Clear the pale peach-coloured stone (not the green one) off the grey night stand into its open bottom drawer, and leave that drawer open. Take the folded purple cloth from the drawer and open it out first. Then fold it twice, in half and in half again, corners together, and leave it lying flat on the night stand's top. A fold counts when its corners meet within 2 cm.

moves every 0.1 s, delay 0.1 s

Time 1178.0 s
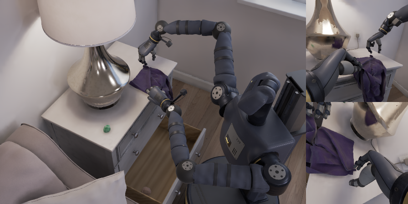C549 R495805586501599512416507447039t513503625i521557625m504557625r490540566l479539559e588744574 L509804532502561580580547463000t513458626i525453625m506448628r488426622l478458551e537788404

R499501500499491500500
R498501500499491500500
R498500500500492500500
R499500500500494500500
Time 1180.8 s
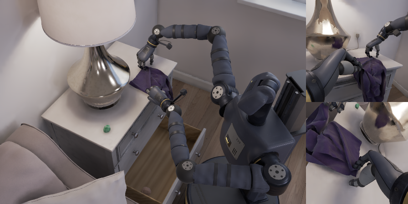C549 R493814586497600509428505431038t513503625i521556625m504557625r490540566l479539559e583752578 L509804532502561580580547463000t513458625i525453625m506448628r488426622l478458551e537788404

hold
R500501500
hold
hold
R500502500
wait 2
R502502502
R506503506
R508502509501501499500
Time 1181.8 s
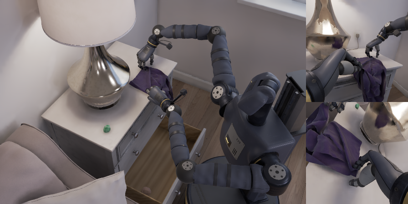C549 R493814586497600509428504430038t513503625i521556625m504557625r490540566l479539559e584752578 L509804532502561580580547463000t513458625i525453625m506448628r488426622l478458551e537788404

R509502510i500501500
R509503510500501500500
R509503510500502500500
R509502510i501502501
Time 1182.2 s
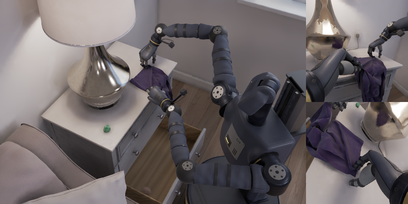C549 R497815590497600510427505431038t513503625i521556625m504557625r490540566l479539559e586752578 L509804532502561580580547463000t513458625i525453625m506448628r488426622l478458551e537788404

R509502510
R508503509501501499500i501500501
R508503508i500499501
R506503507i499498500
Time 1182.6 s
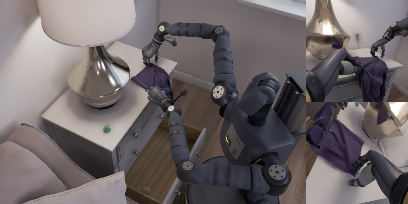C549 R501814593498599510426505433039t513503625i522558626m504557625r490540566l479539559e588751578 L509804532502561580580547463000t513458625i525453625m506448628r488426622l478458551e537788404

R503504504
Ri498500499
Ri499503500
Ri500506500
Ri501506500
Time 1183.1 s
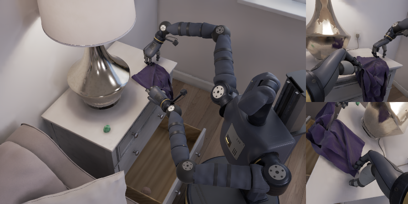C549 R502815595498599510426505433038t513503625i520555625m504557625r490540566l479539559e589751577 L509804532502561580580547463000t513458625i525453625m506448628r488426622l478458551e537788404

Ri503506501
Ri503505502
R500502500i501499501
hold
Ri499499501
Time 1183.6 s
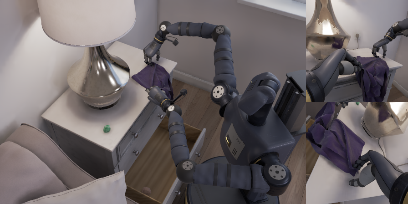C549 R502814595498599510426506433039t513503625i522557625m504557625r490540566l479539559e589751577 L509804532502561580580547463000t513458625i525453625m506448628r488426622l478458551e537788404

R502503502
R506503506500501500500
R510503511i499502500
R513503513500501499500
